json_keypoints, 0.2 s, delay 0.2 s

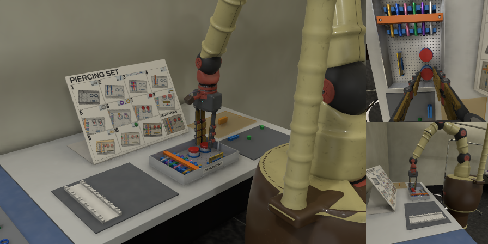R 544 -36 41, 0 0 -100, 99 14 0, 35. Base. Camera -428 726 605, 77 -52 -37, -56 -83 2
{"arm": {"points": [544.4, -35.6, 161.2, 517.2, -40.2, 41.3, 571.4, -32.3, 41.2]}, "base": [0.0, 0.0, 0.000]}

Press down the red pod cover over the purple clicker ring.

{"arm": {"points": [544.6, -35.7, 165.2, 521.8, -39.6, 45.3, 567.3, -33.0, 45.2]}}
